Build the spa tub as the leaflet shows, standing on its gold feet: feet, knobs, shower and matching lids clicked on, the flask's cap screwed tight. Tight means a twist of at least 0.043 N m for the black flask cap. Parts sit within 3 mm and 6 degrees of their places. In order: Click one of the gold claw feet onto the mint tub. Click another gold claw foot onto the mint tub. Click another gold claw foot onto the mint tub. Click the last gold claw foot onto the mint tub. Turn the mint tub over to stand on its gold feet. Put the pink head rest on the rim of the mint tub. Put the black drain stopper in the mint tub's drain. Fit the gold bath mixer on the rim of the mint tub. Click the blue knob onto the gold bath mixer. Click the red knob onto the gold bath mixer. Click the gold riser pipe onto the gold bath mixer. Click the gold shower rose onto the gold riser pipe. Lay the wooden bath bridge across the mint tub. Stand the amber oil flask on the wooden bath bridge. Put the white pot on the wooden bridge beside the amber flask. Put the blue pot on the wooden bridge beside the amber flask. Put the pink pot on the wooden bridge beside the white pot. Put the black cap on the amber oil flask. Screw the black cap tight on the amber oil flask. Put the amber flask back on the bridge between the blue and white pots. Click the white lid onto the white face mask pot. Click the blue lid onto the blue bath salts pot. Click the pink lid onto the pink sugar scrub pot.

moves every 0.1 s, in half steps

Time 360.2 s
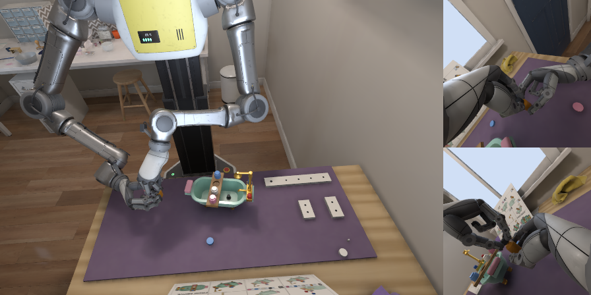C546 R437668360600507504504499400021t515529634i525567636m506567636r489544569e331613425 L436657359499600500539500592007t516463635i526440635m507440635r488454560e521628426

Ri500501500m500501500 Lt497490497
Rt500498500i500503500m500503500 Lt497490497
Rt499494500i500508500m501508500r500500501 Lt497490497
Rr500500502 Lt497490497
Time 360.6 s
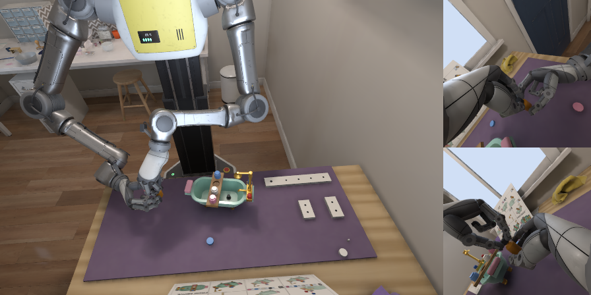C546 R437668360600507504504499400031t514526634i525572636m506572636r489544569e331613425 L436657359500600500539500592007t516463635i526440635m507440635r488454560e521628426

Rt500497500m501505500 Lt497490497
Rt500501500 Lt497490497
Ri501501500r500500501 Lt497490497
Lt497490497
Lt497490497
Lt497490497
R500498502 Lt497490497
R496498502 Lt497490497
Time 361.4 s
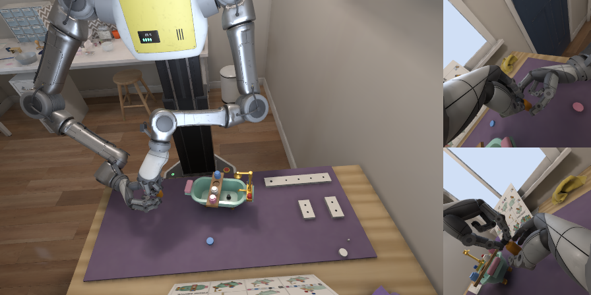C546 R437668360600507504504499400034t514525634i526576636m507575636r489544571e331613425 L436657359500600500539500592007t516463635i526440635m507440635r488454560e521628426

R496498502 Lt497490497
R498498502 Lt497490497
Lt497490497
R500498502 Lt497490497
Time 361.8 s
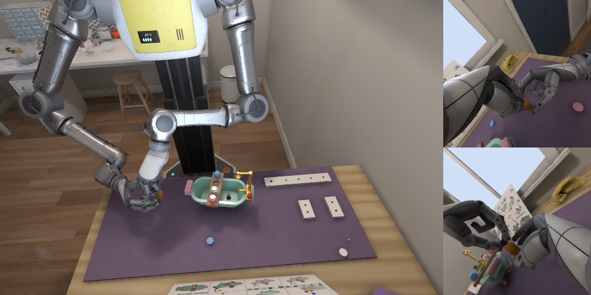C546 R436668360600507504504499400034t514525634i526576636m507575636r489544571e330612425 L436657359499600500539500592007t516463635i526440635m507440635r488454560e521628426

Lt497490497
Lt497490497
Rt500503500i500497500m500497500 Lt497490497
Rt501506500i500494500m500494500 Lt497490497
Ri500494500 Lt497490497
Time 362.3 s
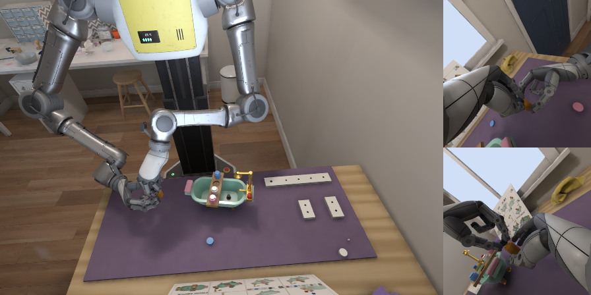C546 R436668360600507504504499400026t515529634i526572636m507571636r489544571e330612425 L436657359500600500539500592007t516463635i526440635m507440635r488454560e521628426

Rt501505500i500494500m500494500 Lt497490497
Rt500500499i500494500m500494500 Lt497490497
Rt500499500i500494500m500494500 Lt497490497
Rt500503499i499498499m500499499 Lt497490497
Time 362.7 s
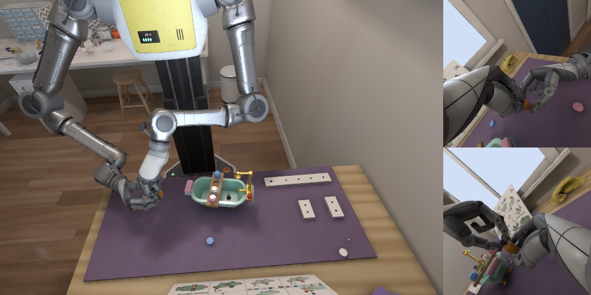C546 R436668360600507504504499400021t515528634i526566636m507565636r489544571e330612425 L436657359500600500539500592007t516463635i526440635m507441635r488454560e521628426

Rt502516496i499495498m500496497r500500499 Lt497490497
Rt503528491i498490496m499491495r500500497 Lt497489497
Rt504533488i498485495m499486494 Lt497490497
Rt503531488i497485494m499486493r500500497 Lt497490497
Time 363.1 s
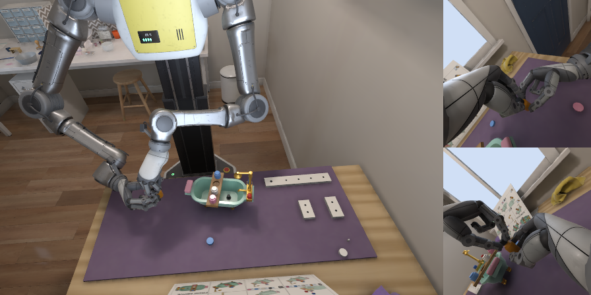C546 R436668360600507504504499400017t516533634i526566636m507566635r489544568e330612425 L436657359500600500539500592007t516463635i526440635m507441635r488454560e521628426

Rt503530488i497484494m499485493r500500497 L502498502500502500500t497490497
Rt503530488r500500497 L502500502500510500500t497490497
Rt503530488r500500497 L502500502500518500500t497490497
Rt503530488r500501497 L502498502500528500500t497490497
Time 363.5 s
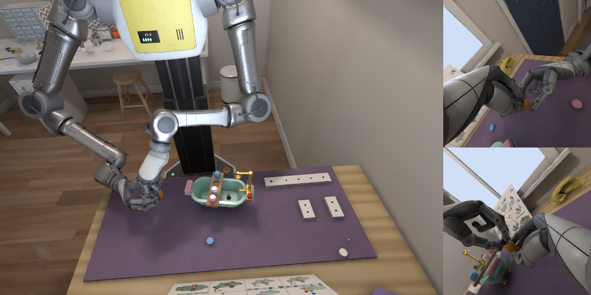C546 R436668360600507504504499400017t516533634i525566635m506566635r489544565e330612425 L436657359500600500547500588007t516463635i526440635m507441635r488454560e523627424

Rt503530488r500501497 L502498502500536500500t497490497
Rt503530488r500501497 L502500502500540502500t497490497e541468465
Rt503530488 L502500502502540502500t497490497
Rt503530488r500501498 L502498502502538502500t497490497
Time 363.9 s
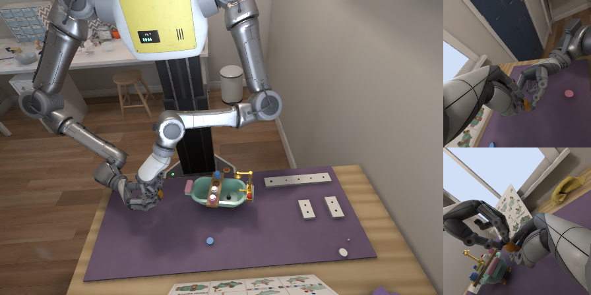C546 R436668360600507504504499400017t516533634i525566635m506566635r489545561e330612425 L436657359500600501571500571007t516463635i526440635m507441635r488454560e531621418

Rt502530488 L502498502500540500500t497490497
Rt502530488r500501499 L502498502500540500500t497490497
Rt502530488 L502498502502538502500t497490497
Rt502530488 L502498502502538502500t497490497
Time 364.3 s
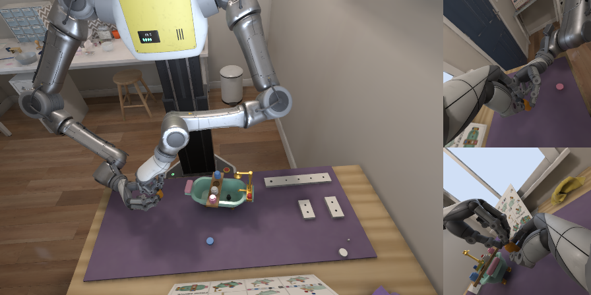C546 R436668360600507504504499400017t516532634i525566635m506566635r489546560e330612425 L436657359500600500586500550007t516463635i526440635m507441635r488454560e537613410

Rt502530488 L502498502500540500500t497490497
Rt502530488 L502498502500540500500t497490497
Rt502530488 L502498502502538502500t497490497
Rt502530488 L500498502502538502500t497490497
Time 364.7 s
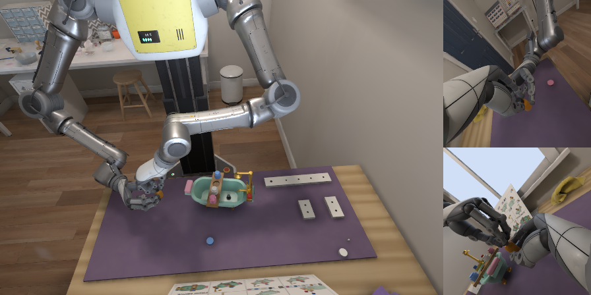C546 R436668360600507504504499400017t516533634i525566635m506566635r489546560e330612425 L436657359500600500598500519007t516463635i526440635m507441635r488454560e540604402

Rt502530488 L502498502502538500500t497490497
Rt502530488 L502498502500540500500t497490496
Rt502530488m500486494 L500498502500540500500t496490496
Rt501530488 L500496502502538500500t497490497
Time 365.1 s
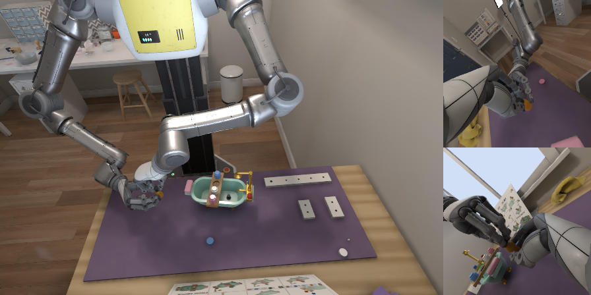C546 R436668360600507504504499400017t516533634i525566635m507566635r489546560e330612425 L436657359500600500599500490007t516463634i526440635m507441635r488454560e539594393

Rt501530488 L502496504502538500500t497490497m500504498
Rt501530488 L502498504500540500500t497490497
Rt501530488 L502498502500540500500t497489497
Rt501530488 L502498502502538500500t497491498
